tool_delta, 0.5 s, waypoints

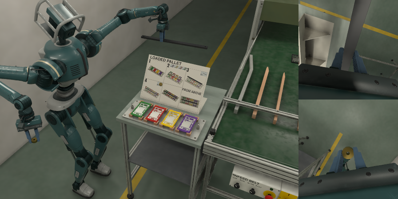R -595 980 967, 6 98 -19, -95 -1 -32, 27. L 79 805 1752, 0 100 0, 38 0 93, 25. Base. Camera 1121, -1 60 80, 100 1 0

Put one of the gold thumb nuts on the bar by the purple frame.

R500500500500500500473 L461311503500500502475
